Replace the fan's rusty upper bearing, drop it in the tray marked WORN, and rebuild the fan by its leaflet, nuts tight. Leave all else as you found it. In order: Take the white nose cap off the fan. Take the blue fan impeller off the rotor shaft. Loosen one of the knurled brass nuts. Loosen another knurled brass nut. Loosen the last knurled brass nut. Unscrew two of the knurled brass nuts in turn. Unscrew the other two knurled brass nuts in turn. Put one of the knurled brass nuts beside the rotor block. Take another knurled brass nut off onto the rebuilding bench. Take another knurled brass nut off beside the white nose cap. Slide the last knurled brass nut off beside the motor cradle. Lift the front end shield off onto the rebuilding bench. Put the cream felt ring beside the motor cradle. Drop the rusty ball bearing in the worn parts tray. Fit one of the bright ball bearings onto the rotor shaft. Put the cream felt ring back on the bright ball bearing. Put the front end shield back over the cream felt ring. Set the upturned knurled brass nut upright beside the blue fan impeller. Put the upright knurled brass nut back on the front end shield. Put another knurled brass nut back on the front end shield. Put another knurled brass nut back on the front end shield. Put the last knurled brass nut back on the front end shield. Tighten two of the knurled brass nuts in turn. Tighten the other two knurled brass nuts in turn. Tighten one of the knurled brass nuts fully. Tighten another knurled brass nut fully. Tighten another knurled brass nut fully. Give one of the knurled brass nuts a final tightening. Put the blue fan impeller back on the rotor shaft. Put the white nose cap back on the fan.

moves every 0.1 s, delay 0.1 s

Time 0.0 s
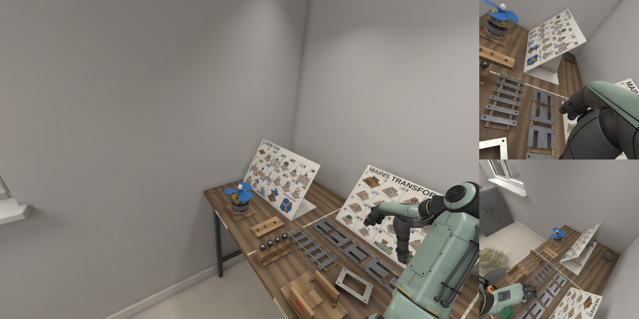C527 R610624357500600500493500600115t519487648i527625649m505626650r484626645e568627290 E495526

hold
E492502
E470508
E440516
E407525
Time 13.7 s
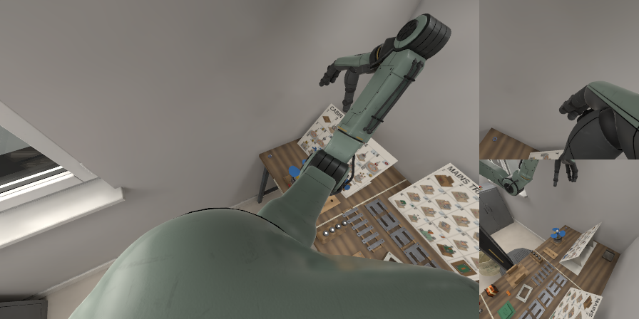C558 R579611382500600500471500596115t519487648i527625649m505626650r484626645e553614308 E483557

R500499499 B540498461
B533498465
R499499499 B527499472
B521499481
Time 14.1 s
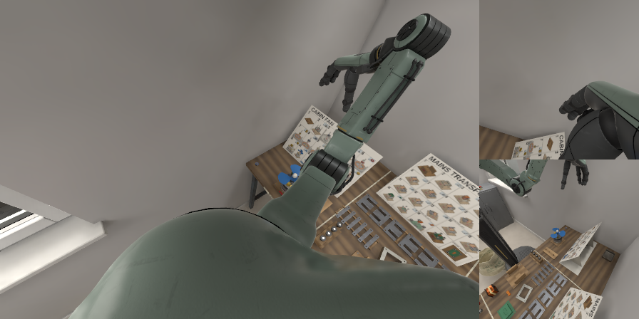C558 R579611382500600500471500596115t519487648i527625649m505626650r484626645e553614308 E483557

B514499486
R499499499 B507499492
B501499493
R499499498 B499499486
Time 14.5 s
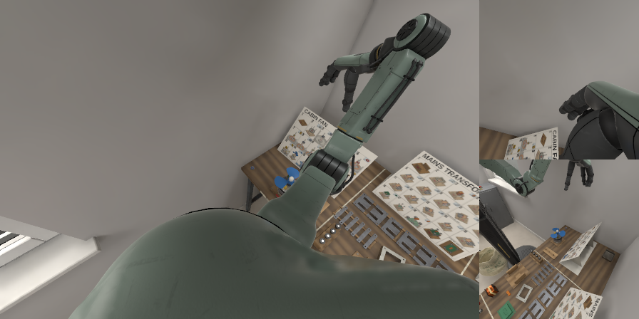C558 R579611382500600500471500596115t519487648i527625649m505626650r484626645e552614308 E483557

B500499473
R502500498 B500499462
R503501500 B500499454
B500499447
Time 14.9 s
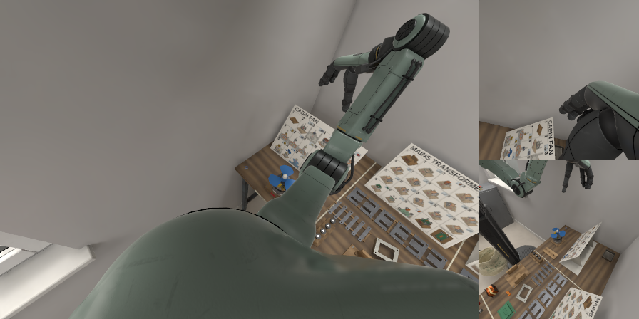C558 R579611382500600500471500596115t519487648i527625649m505626650r484626645e553614309 E483557

B500499442
R500499499 B499499440
B499499440
B500499443
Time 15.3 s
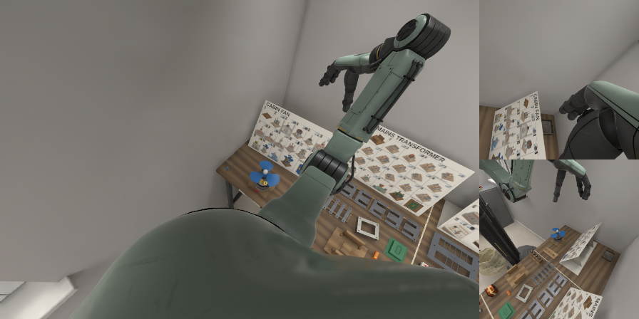C558 R579611382500600500471500596115t519487648i527625649m505626650r484626645e553614308 E483557

B500499448
B499499456
B499499465
R498499499 B500499475
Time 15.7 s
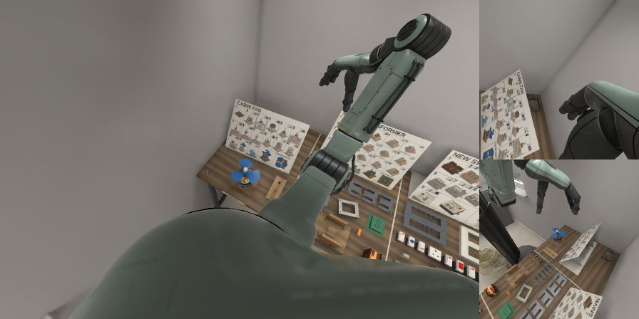C558 R579611382500600500471500596115t519487648i527625649m505626650r484626645e552614308 E483557

R498499500 B500499488
R497500502
hold
R499500500
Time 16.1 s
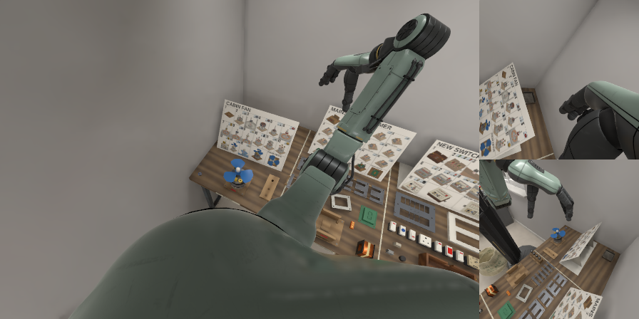C558 R578611383500600500471500596115t519487648i527625649m505626650r484626645e552614309 E483557

hold
hold
hold
hold
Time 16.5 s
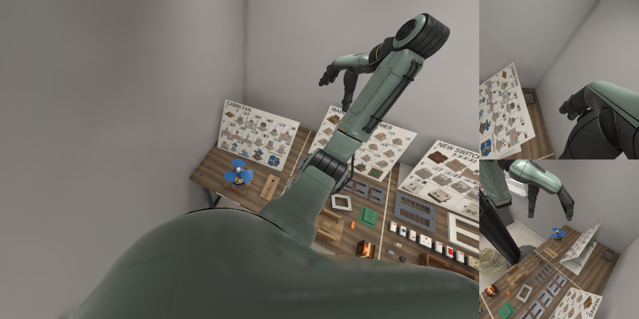C558 R579611383500600500471500596115t519487648i527625649m505626650r484626645e552614309 E483557

hold
hold
Ri498500500m500490500r500497500
Ri496500500m500464493r500471500
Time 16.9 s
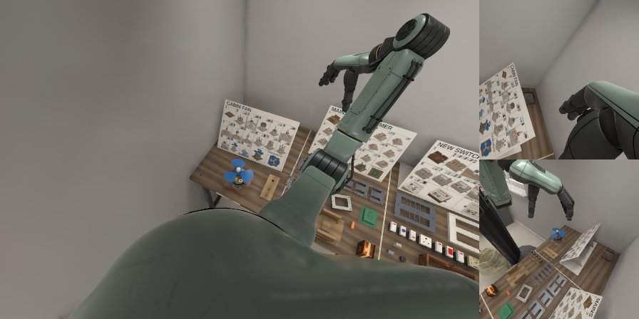C558 R579611382500600500471500596115t519487648i527625649m505626650r484626645e552614308 E483557

Ri494500499m501437469r501436480
Ri494500499m502440451r502430450
Rm504464449r503453442
Rr502484455
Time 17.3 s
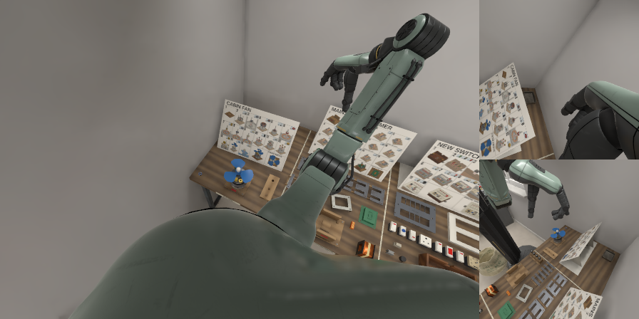C558 R579611382500600500471500596088t519487647i521625648m506564622r485564626e552614309 E483557

Rm500499488
Rm500500496r500500491
hold
hold
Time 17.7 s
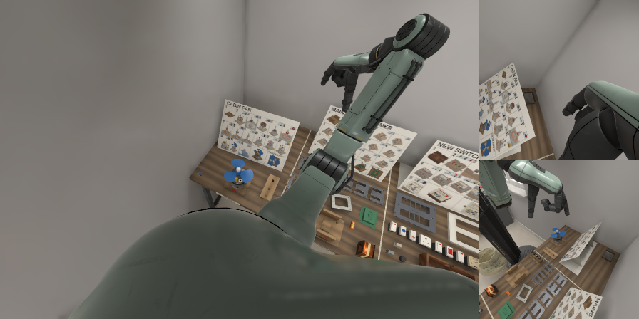C558 R579611382500600500471500596083t520487647i520625648m508553591r487548581e552614309 E483557

hold
R491510501t500502501i500498501
R480522501i500494502
R470532502t500504501
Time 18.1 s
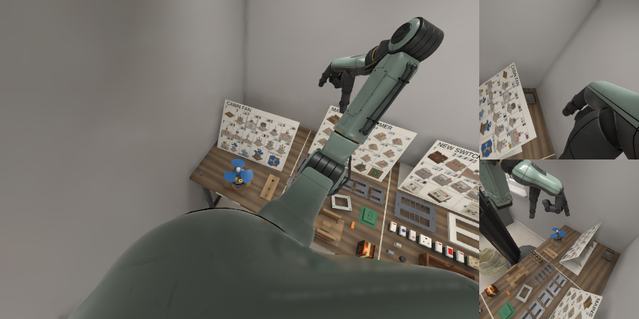C558 R576614383500600500471500596082t520488648i520624648m508553590r486548579e551615308 E483557

R464538502t500505501i500494501
R461542502t500505500i500494500
R462542500t500507500
R462541498t500508500i500496500
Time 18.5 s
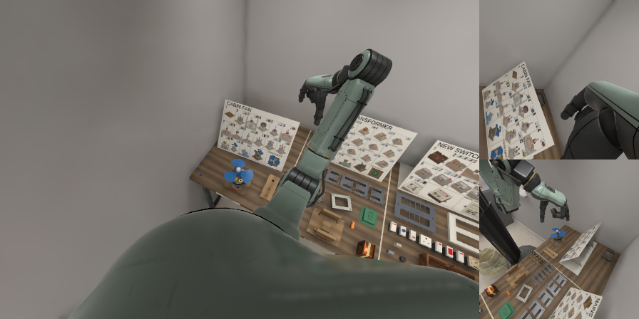C558 R561631384500600500471500596071t520494649i520615650m508553590r486548579e540630305 E483557

R462541497i500495500
R461541496t500505500i500495500
R460540495t500506500i500494500
R460540493t500508500i500493500
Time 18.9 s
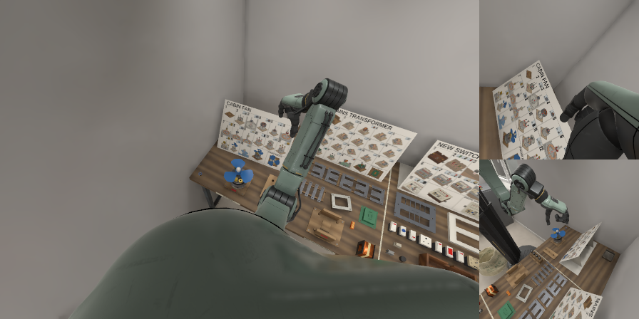C558 R543649382500600500471500596061t520502649i520609650m508553590r486548579e526643297 E483557

R461539491t500510500i500494500
R461539488t500511500i500492500
R461538486500501500500t500511500i500491500
R461536484t500510500i500490500
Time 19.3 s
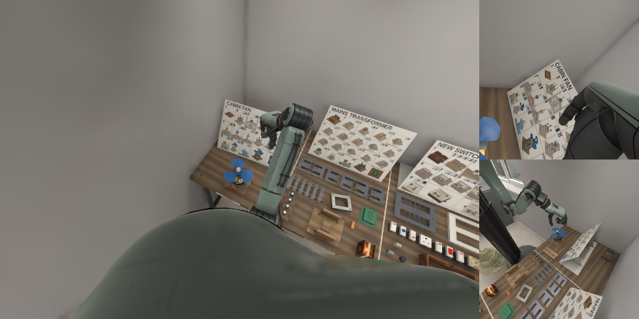C558 R526667378500600500471500596045t520513649i520601650m508553590r486548579e513654285 E483557

R461536482t500509500i500489500
R461536482t500498500i500498500
R462536482t500507499i501491499m500500498r500500499
R468535484t500499500i500499500m500499500r500500501
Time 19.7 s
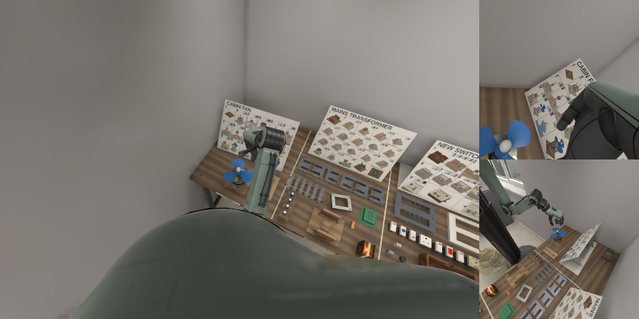C558 R509683371501600500472500596033t520520649i520591650m508553590r486548579e502661270 E483557

R475533488t500504500i500496500m500500501r500500501
R485531493t500503500i499497500m500500501r500500501
R493528497t500504500
R498520499t500504500i500496500
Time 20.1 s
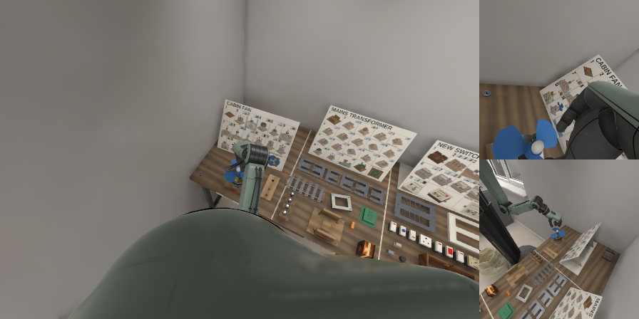C558 R499697366501600500472501596026t520524649i520587650m508552590r486548580e497664259 E483557

R500512500t500501500i500499500
Rt501516497i502484497m500500498r500500498
Rt499500500i500499500m500500501r500500499
Rt500504500i500496500m500500501
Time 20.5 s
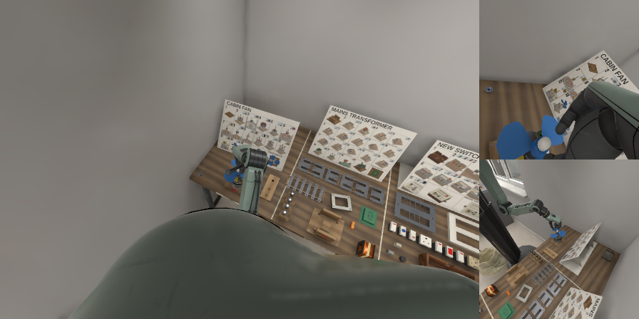C558 R499702366500600500472500596013t520533648i521578649m508552588r486548579e497665257 E483557

Rt499494501i499507501r500500501
R499502501
R497511505
R495520509
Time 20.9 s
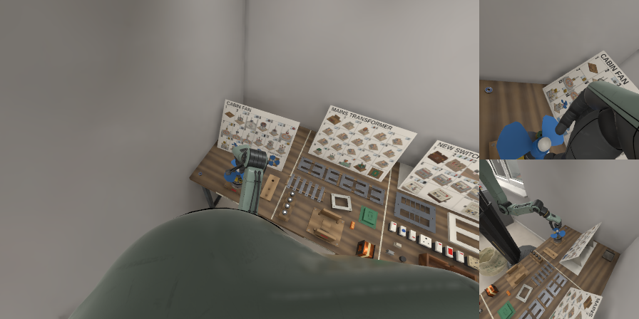C558 R499703367500600500472500596019t519529648i520582649m508552590r486548580e497665257 E483557

R496522507
R499519503
R500511500
hold
